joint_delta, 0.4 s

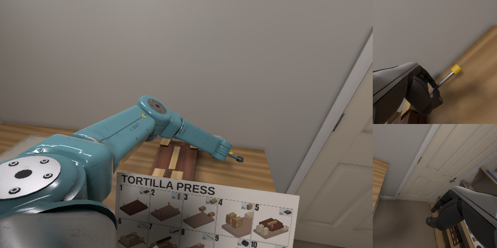R joints 88 44 -46 125 71 -115 65, 419 -201 404, 0 0 -100, 100 0 0, 7, tips 15 31 124, 15 63 125, 7 44 74. L joints 79 42 -116 70 28 -60 110, 591 437 31, 13 24 -96, -71 -66 -26, 0, tips 17 -36 106, 19 -54 108, 7 -45 63. Torso joints 393. Base. Head 49 35. Camera 100 67 608, 54 62 -57, 76 -65 0

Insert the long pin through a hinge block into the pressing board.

R502500501499501499500501i500500500m500500500 L516561471558477511522500t500497499i501505497m500500500 T499 B500500500
